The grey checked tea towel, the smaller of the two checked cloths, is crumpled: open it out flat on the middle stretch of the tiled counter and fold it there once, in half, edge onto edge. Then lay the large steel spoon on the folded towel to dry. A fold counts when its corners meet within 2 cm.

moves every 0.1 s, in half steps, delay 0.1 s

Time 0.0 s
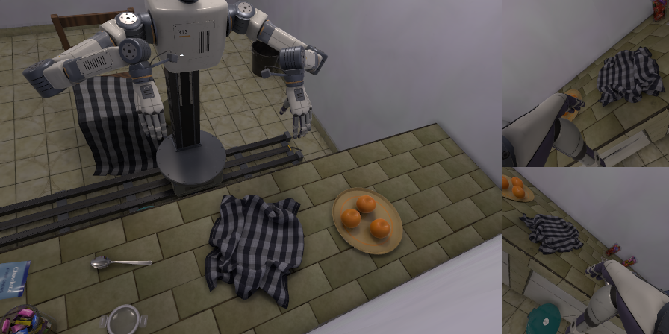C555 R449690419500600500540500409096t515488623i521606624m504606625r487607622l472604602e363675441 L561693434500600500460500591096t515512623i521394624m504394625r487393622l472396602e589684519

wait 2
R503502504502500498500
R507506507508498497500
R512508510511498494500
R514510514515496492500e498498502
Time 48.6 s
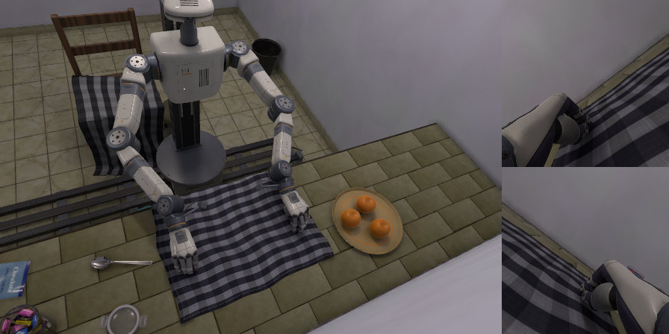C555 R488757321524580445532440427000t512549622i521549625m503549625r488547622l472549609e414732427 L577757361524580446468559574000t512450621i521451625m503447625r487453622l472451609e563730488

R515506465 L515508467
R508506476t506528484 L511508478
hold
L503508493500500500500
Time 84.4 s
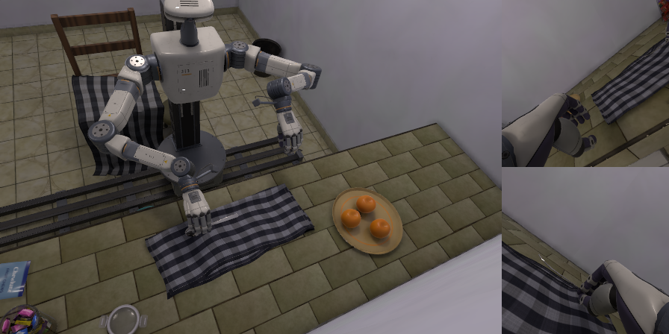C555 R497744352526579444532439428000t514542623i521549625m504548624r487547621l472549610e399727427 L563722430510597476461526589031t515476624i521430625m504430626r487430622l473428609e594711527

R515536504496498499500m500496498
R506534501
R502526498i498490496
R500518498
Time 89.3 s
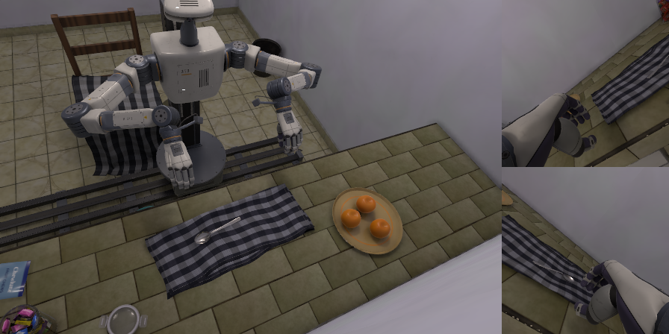C555 R473721388511596473539471413030t515524624i521569625m504569625r488570622l473572609e379708432 L563722430510597476461526589031t515476624i521430625m504430626r487430622l473428609e594711528

R490492512
hold
hold
hold
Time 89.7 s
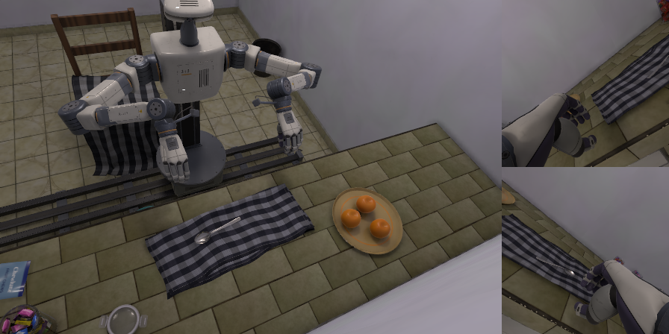C555 R471720390510597476538474411030t515524624i521569625m504569625r488570622l473572609e378708432 L563722430510597476461526589031t515476624i521430625m504430626r487430622l473428609e594711528

hold
hold
hold
hold
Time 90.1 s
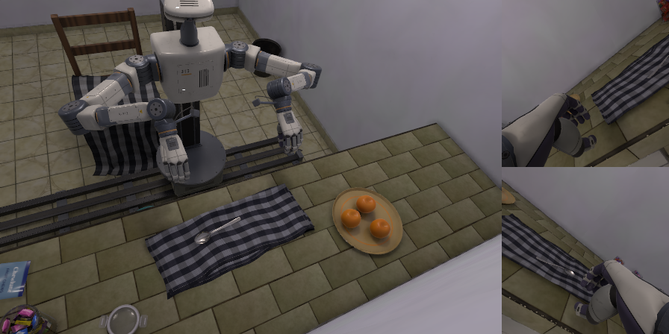C555 R471720390510597476539474411030t515524624i521569625m504569625r488570622l473572609e378708432 L563722430510597476461526589031t515476624i521430625m504430626r487430622l473428609e594711527

hold
hold
hold
hold
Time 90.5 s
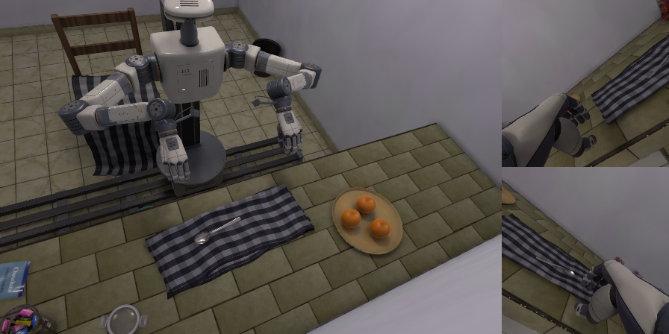C555 R471720390510597476539474411030t515524624i521569625m504569625r488570622l473572609e378708432 L563722430510597476461526589031t515476624i521430625m504430626r487430622l473428609e594711527

done
